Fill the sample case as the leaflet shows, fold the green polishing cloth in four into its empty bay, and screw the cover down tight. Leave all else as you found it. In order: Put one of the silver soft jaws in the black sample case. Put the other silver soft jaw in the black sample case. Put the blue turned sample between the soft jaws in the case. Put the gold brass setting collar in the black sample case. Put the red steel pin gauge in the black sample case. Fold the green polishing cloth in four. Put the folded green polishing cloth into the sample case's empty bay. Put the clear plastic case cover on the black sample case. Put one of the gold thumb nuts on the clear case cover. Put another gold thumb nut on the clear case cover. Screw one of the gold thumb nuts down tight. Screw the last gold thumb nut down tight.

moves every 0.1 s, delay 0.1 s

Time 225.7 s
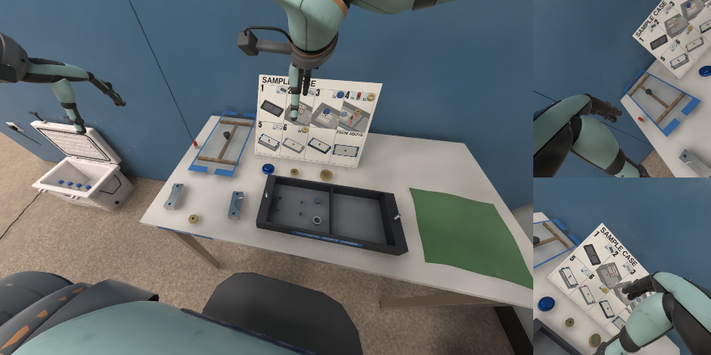C553 R517550339499600499525501597081t513490603i518589604m503589605e574492277 L416549331500600500477500403081t513510603i518411604m503410605e370536255 E514548

hold
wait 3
L501499499
L502502499500501500500
L503506500499503500500
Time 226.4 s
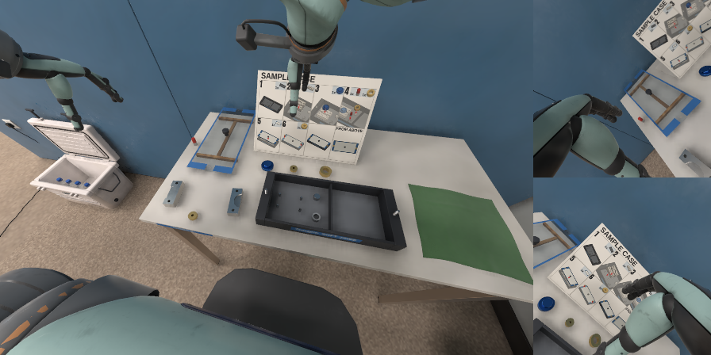C554 R517550340499600499524501597081t513490603i518589604m503589605e574492277 L416549331500600500478500403081t513510603i518411604m503410605e370536255 E514549

L504511501499506500500e500508505
L507516502498508500500e499513507
L510521503498510499500e500512508
L513525504498512499500e500514509
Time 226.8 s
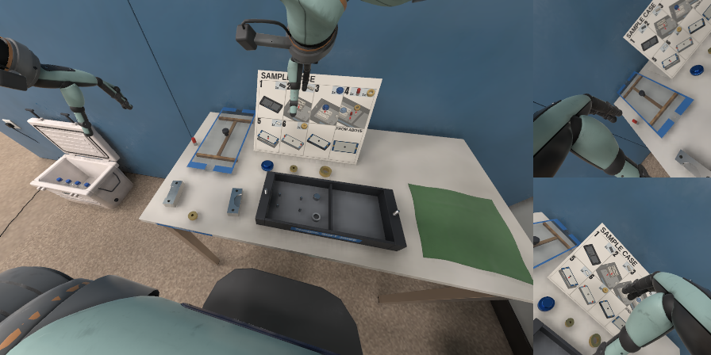C554 R517549340499600499524501597081t513490603i518589604m503589605e574492277 L417554332500600497470497405081t513510603i518411604m503410605e370539257 E514549

L517528503498515498500e501517512
L521531503498517498500e502519515
L526533503499519498500e502519516
Re499501501 L531534501499520498500e504519519
